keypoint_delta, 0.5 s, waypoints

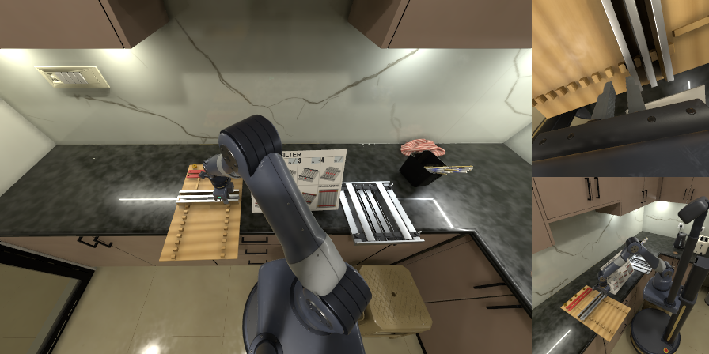R -179 697 425, 1 100 0, 7 0 100, 19. Base. Head 0 52. Camera 786, 0 78 62, 100 0 0

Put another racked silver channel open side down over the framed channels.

R477514522502500500494500500 B500500500 E500500
